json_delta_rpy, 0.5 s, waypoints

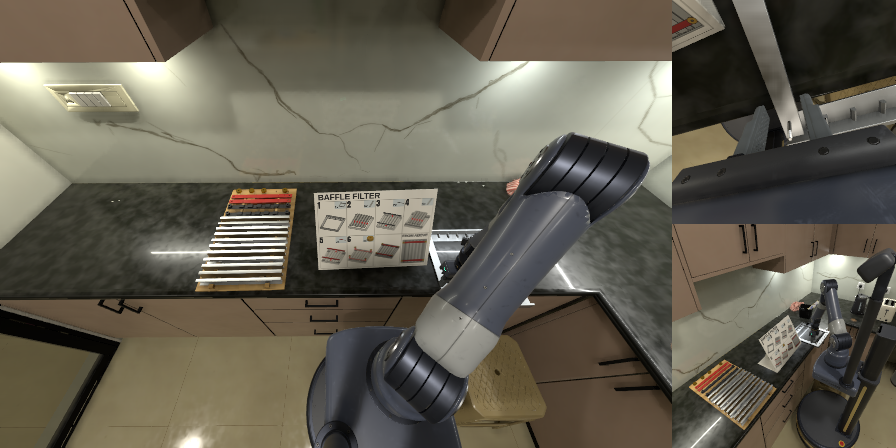R 339 -240 53, 0 0 -100, 1 -100 0, 40. Base. Head 0 52. Camera 17 152 787, 62 0 -78, 0 -100 0

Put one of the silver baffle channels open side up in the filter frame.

{"arm": {"position": {"x": 0.1, "y": -0.2, "z": 23.8}, "rotation": {"roll": 0.1, "pitch": 0.1, "yaw": 0.0}}, "base": {"forward": 0.2, "left": 0.0, "turn_left": 0.0}, "head": {"pan": 0.0, "tilt": -0.1}}
